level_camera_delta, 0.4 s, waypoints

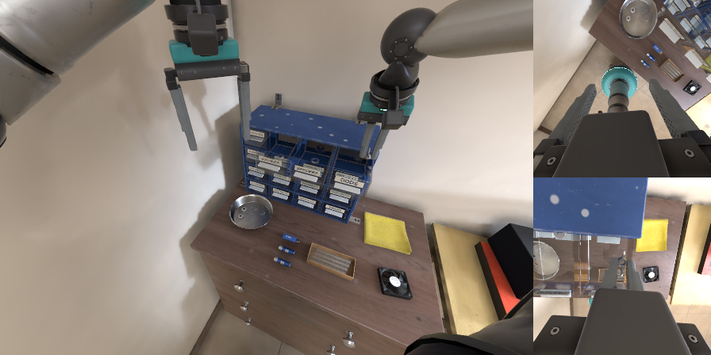R 236 265 381, 16 97 18, 91 -7 -42, 12. L -79 176 299, 0 100 0, 93 0 36, 80. Camera 586, 0 67 74, 100 0 0

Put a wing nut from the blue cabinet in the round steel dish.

R533508443485497518488 L501500499500500500500
